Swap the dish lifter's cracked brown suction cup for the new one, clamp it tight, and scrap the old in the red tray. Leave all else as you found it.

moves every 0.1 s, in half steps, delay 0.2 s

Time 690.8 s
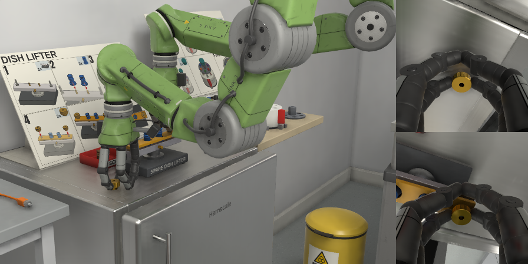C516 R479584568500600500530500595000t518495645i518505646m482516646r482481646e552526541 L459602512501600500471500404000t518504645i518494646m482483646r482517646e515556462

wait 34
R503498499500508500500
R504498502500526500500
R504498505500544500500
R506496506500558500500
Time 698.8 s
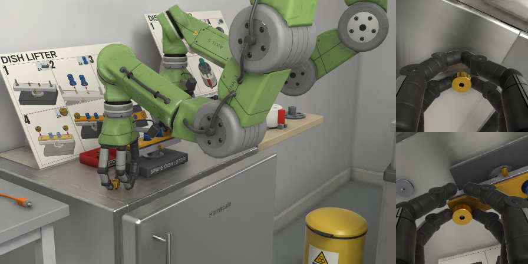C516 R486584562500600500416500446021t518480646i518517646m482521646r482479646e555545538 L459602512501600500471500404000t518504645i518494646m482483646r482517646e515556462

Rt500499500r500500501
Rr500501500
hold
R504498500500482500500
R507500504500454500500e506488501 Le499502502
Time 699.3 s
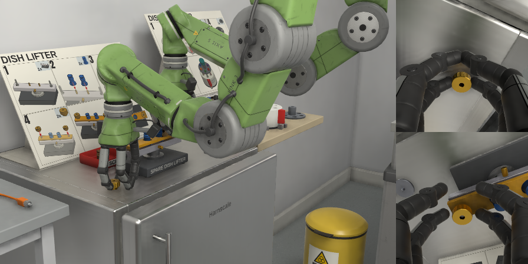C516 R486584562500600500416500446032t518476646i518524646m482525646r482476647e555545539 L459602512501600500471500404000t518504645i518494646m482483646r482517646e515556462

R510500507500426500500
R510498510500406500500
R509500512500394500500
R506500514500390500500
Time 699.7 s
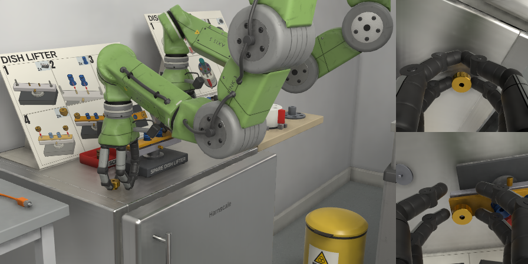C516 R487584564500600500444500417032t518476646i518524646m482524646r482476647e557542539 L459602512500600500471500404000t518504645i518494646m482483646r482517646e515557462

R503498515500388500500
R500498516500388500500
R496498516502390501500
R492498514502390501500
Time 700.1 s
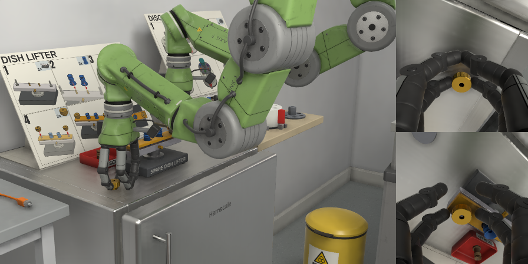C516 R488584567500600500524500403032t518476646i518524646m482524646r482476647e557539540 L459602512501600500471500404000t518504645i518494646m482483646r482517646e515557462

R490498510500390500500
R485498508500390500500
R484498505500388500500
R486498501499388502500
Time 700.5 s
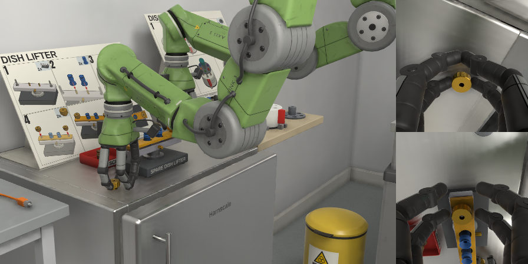C516 R485584570501600500588499452032t518476646i518524646m482524646r482476647e555534541 L459602512501600500471500404000t518504645i518494646m482483646r482517646e515557462

R485498499501390503500
R485498499502390501500
R486498492500388500500e488474501 Le499502502
R491498488500390500500
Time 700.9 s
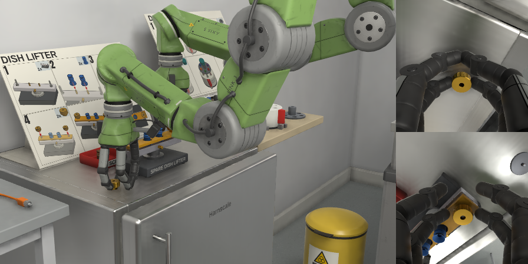C516 R482584570500600500595500532032t518476646i518524646m482524646r482476647e552530542 L459602512501600500471500404000t518504645i518494646m482483646r482517646e515557462

R494498486499402502500
R496498486499418502500
R498500490500446500500r500499500
hold
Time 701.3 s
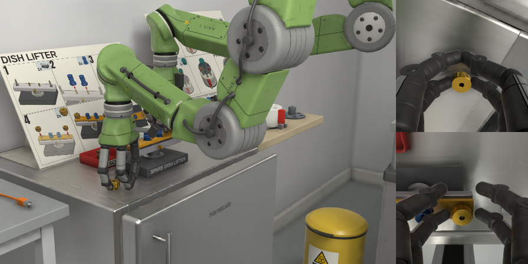C516 R479584568500600500545500589032t518476646i518524646m482524646r482476647e552526541 L459602512501600500471500404000t518504645i518494646m482483646r482517646e515557462

hold
hold
hold
Rt500504500i500496500m500496500r500505500
Rt500505500
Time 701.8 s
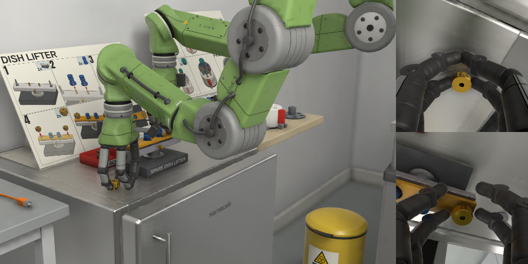C516 R479584567500600500530500595032t518476646i518524646m482524646r482476647e551526541 L459602512501600500471500404000t518504645i518494646m482483646r482517646e515557462

Ri500496500m500496500r500505500
Rt500505500i500496500m500496500r500505500
Rt500505500i500496500m500496500r500505500
Ri500496500m500496500r500501500
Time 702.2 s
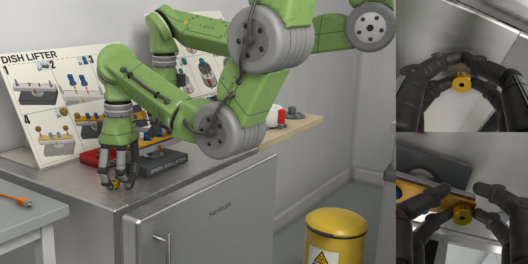C516 R479584567500600500530500595023t518481646i518520646m482520646r482480647e551526541 L459602512501600500471500404000t518504645i518494646m482483646r482517646e515557462

Rt500505500i500496500m500501500r500500499
Rt500504500i500496500r500500499
Rt500504500i500496500
Rt500504500i500496500
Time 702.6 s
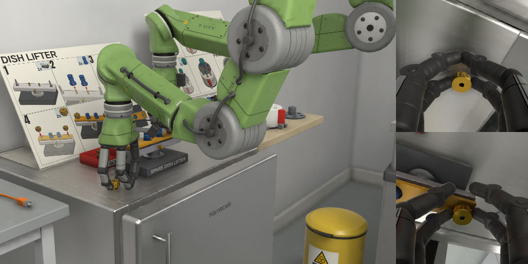C516 R479584567500600500530500595012t518487646i518515646m482520647r482480647e551526541 L459602512501600500471500404000t518504645i518494646m482483646r482517646e515557462

Rt500504500i500496500
Rt500504500i500496500
Rt500504500i500496500
Rt500504500i500496500
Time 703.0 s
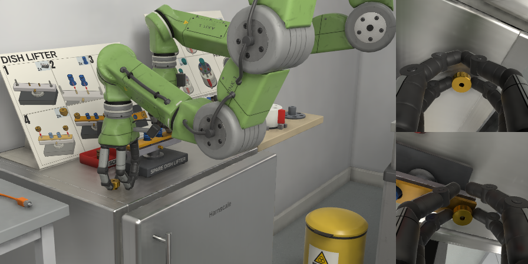C516 R479584567500600500530500595003t518492646i518511646m482521647r482480647e551526541 L459602512501600500471500404000t518504645i518494646m482483646r482517646e515557462

Ri500495500
Ri500495500
Rt500503499i500495498m500495499r500505499
Rt500507497i500491495m500489497r500510497
Rt500510494i500486492m500485494r500516494
Rm500486495
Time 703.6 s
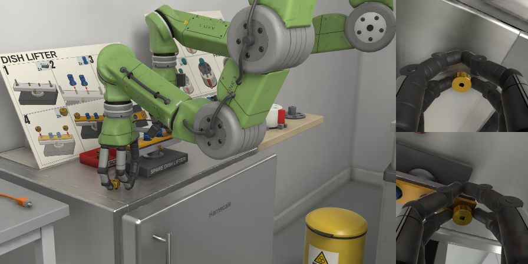C516 R479584567500600500530500595000t518495647i518507646m482519646r482482646e551526541 L459602512501600500471500404000t518504645i518494646m482483646r482517646e515557462

Rt500509495
Rr500514495
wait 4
R503496499500502500500
R504496502500514500500
R504496502500524500500
R504496502502528501500
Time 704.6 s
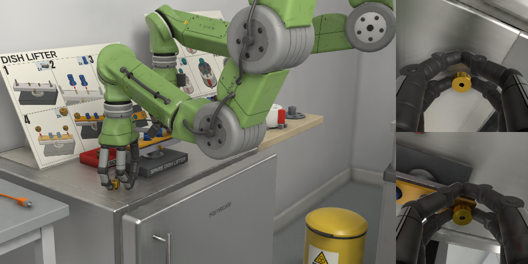C516 R479584568500600500534500594000t518496646i518507646m482518646r482482646e551526541 L459602512501600500471500404000t518504645i518494646m482483646r482517646e515557462

R504496502500528500500
R504496502500528500500
R504496502500528500500
R505498503500528500500
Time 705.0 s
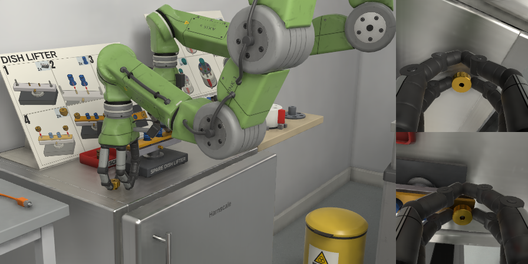C516 R479584568500600500553500585000t518496646i518507646m482518646r482482646e552527541 L459602512501600500471500404000t518504645i518494646m482483646r482517646e515557462

R506498501500528500500
R504496500500526500500
R504496500500526500500
R506496501500528500500
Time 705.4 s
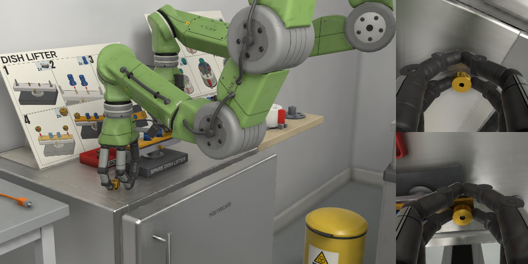C516 R480584569500600500570500572000t518496646i518507646m482518646r482482646e552528541 L459602512501600500471500404000t518504645i518494646m482483646r482517646e515557462

R506496501500528500500
R504496500500528500500
R507496499500528500500
R507496499500528500500
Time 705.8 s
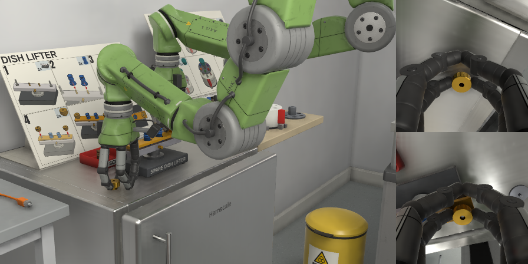C516 R481584570500600500583500556000t518496646i518507646m482518646r482482646e553529541 L459602512501600500471500404000t518504645i518494646m482483646r482517646e515557462

R507496499500528500500
R509496500500528500500
R508496502500528500500
R507498499500526500500
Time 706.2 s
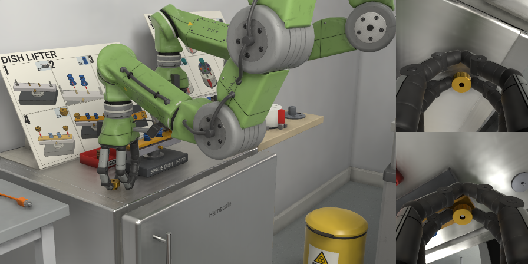C516 R482584570500600500593500537000t518496646i518507646m482518646r482482646e553530541 L459602512501600500471500404000t518504645i518494646m482483646r482517646e515557462

R507498499500526500500
R507498499500528500500
R507498499498528499500
R507498499498528499500
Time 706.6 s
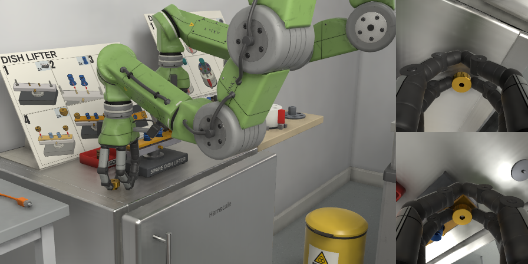C516 R483584570500600501599500517000t518496646i518507646m482518646r482482646e554532541 L459602512501600500471500404000t518504645i518494646m482483646r482517646e515557462

R505496498500528500500
R506496497500526500500
R506496497500526500500
R505496498500528500500
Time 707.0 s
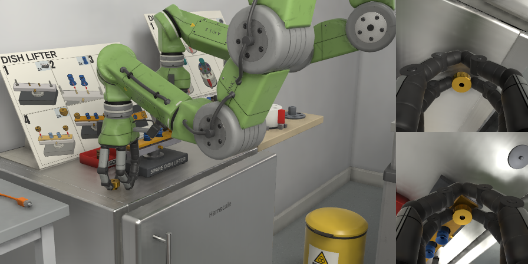C516 R483584570500600500600500496000t518496646i518507646m482518646r482482646e554533541 L459602512501600500471500404000t518504645i518494646m482483646r482517646e515557462

R505496498500528500500
R506496497500528500500
R505496496500528500500
R505496496500526500500
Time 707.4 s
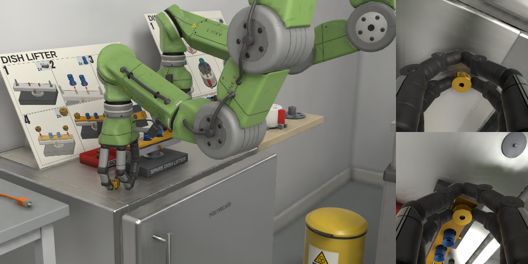C516 R484584570500600500597500475000t518496646i518507646m482518646r482482646e555534541 L459602512501600500471500404000t518504645i518494646m482483646r482517646e515557462

R506496497500526500500
R505498496500528500500
R505498496500528500500
R505496496499528502500
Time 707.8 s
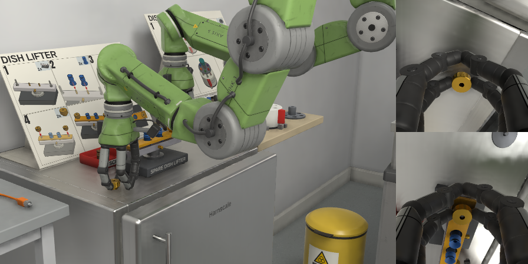C516 R485584570500600500590500456000t518496646i518507646m482518646r482482646e556535541 L459602512501600500471500404000t518504645i518494646m482483646r482517646e515557462

R504496497499528502500
R504496497500526500500
R505496496500528500500
R505496496500528500500
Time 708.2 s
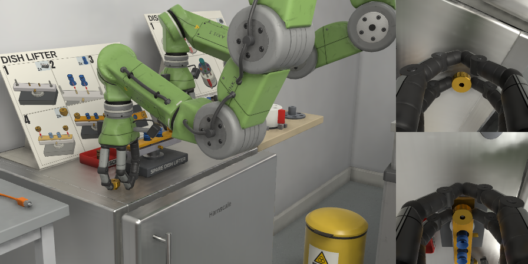C516 R486584570500600500577500436000t518496646i518507646m482518646r482482646e556536540 L459602512501600500471500404000t518504645i518494646m482483646r482517646e515557462

R505498496500528500500
R503498495500528500500
R505496496500528500500
R505496496500526500500
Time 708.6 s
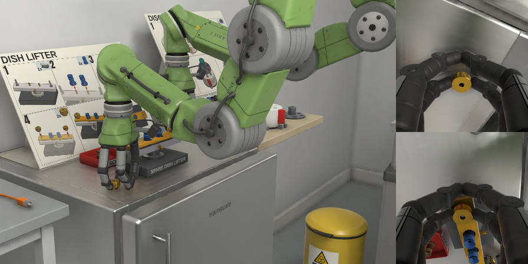C516 R487584569500600500564500423000t518496646i518507646m482518646r482482646e557537540 L459602512501600500471500404000t518504645i518494646m482483646r482517646e515557462

R503498495500528500500
R503496495500528500500
R503496495499528502500
R501498494499528502500
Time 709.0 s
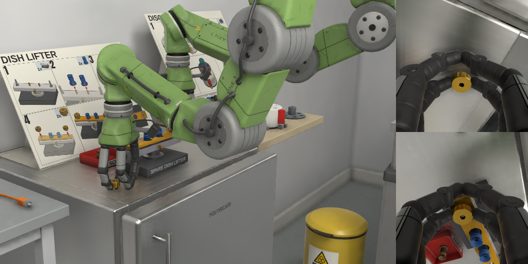C516 R487584568501600500547500411000t518496646i518507646m482518646r482482646e557538540 L459602512501600500471500404000t518504645i518494646m482483646r482517646e515557462

R501496494500528500500
R503496495500526500500
R503498495500526500500
R504498493500528500500
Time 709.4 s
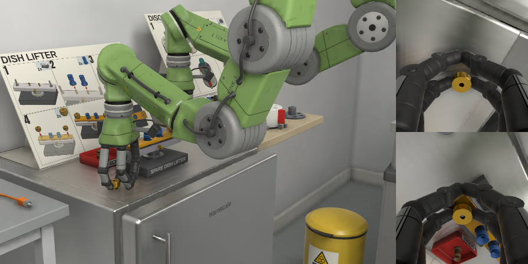C516 R488584568500600500527500404000t518496646i518507646m482518646r482482646e557539540 L459602512500600500471500404000t518504645i518494646m482483646r482517646e515557462

R504498493500528500500
R504498493500528500500
R502498492500528500500
R502498492500528500500
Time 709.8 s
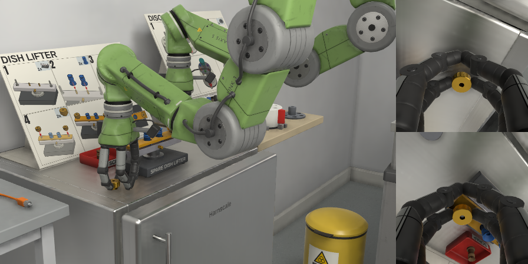C516 R488584567500600500507500400000t518496646i518507646m482518646r482482646e558540539 L459602512501600500471500404000t518504645i518494646m482483646r482517646e515557462

R501496494500528500500
R501496494500526500500e500498500
R501496494499526502500
R501496494501528503500
